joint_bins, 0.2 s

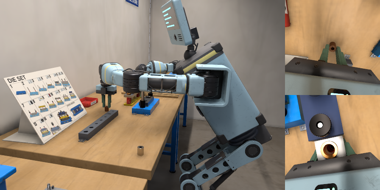R joints 114 73 -81 105 -70 72 -56, 496 -325 18, 5 48 -88, 99 -11 0, 56. L joints 125 7 -87 62 -91 93 -42, 619 29 36, 1 0 -100, -99 12 -1, 23. Torso joints 288. Base. Camera 223 1329 420, 14 -96 -23, -99 -14 2

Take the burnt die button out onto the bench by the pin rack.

128 128 128 128 128 128 128 107 128 127 128 127 128 128 127 88 128 128 128 128
